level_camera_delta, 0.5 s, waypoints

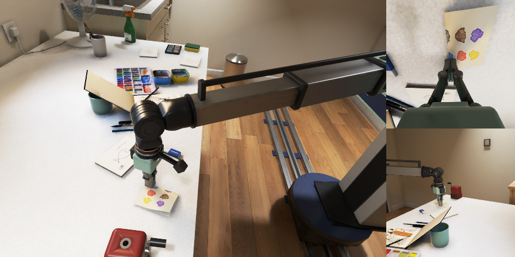R -74 547 406, 0 100 0, -37 0 -93, 0. Camera 564, 6 63 77, 100 -9 0

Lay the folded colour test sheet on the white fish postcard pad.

R515477478499500500540
